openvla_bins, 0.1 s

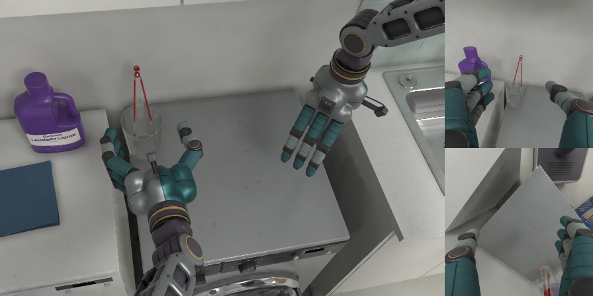R 260 -45 1216, -8 54 84, -55 68 -50, 202, tips 0 -119 232, 37 116 235, 0 116 235, -37 116 235. L -177 -21 1102, -27 -67 69, 96 -25 13, 139, tips 0 85 232, 37 -83 234, 0 -82 234, -37 -82 235. Camera 1212, 9 -54 -84

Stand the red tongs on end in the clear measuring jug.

128 128 128 128 128 128 255 128 128 128 128 128 128 128 128 128 128 128 128 129 131 125 128 128 128 176 128 128 128 128 128 128 128 128 128 128 128 128
